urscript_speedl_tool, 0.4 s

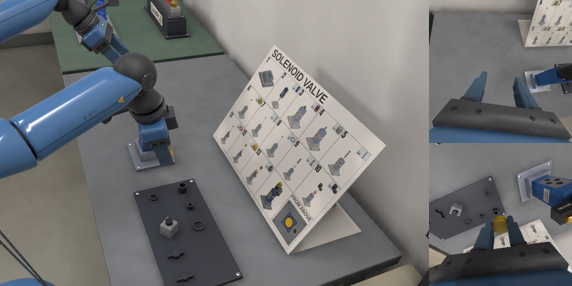R -69 574 666, 20 96 21, -22 -16 96, 31. L -203 533 986, 64 76 8, 12 0 -99, 58. Base. Camera 709, 4 63 77, 100 -7 0

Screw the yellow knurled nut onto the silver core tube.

speedl(in_tool([-0.022, 0.165, -0.110, -0.10, -0.04, -1.71]), a=5) # right
rq_move(254) # right
speedl(in_tool([0.000, 0.000, 0.000, 0.00, 0.00, 0.00]), a=5) # left
rq_move(98) # left
set_base([0.000, 0.000, 0.000])
